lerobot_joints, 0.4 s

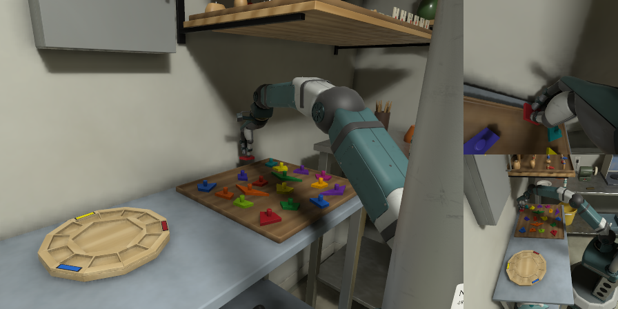R joints -6 46 50 47 0, 796 88 75, 0 0 -100, 100 10 0, 5, tips 16 35 125, 24 53 125, 6 57 126. Torso joints 395. Base. Camera -216 356 367, 94 -20 -28, -20 -98 1
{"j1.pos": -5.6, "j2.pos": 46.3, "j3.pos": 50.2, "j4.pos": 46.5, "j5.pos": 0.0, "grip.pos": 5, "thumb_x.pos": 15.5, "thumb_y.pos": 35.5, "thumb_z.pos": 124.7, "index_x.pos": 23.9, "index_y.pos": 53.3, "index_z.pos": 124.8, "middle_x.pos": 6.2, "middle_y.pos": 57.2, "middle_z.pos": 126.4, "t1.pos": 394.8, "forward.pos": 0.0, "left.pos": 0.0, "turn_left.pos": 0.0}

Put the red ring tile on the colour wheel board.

{"j1.pos": -7.9, "j2.pos": 42.1, "j3.pos": 54.7, "j4.pos": 50.1, "j5.pos": 11.4, "grip.pos": 0, "thumb_x.pos": 15.2, "thumb_y.pos": 41.1, "thumb_z.pos": 122.9, "index_x.pos": 22.9, "index_y.pos": 53.2, "index_z.pos": 124.7, "middle_x.pos": 6.7, "middle_y.pos": 52.9, "middle_z.pos": 124.1, "t1.pos": 394.8, "forward.pos": 0.0, "left.pos": 0.0, "turn_left.pos": 0.0}
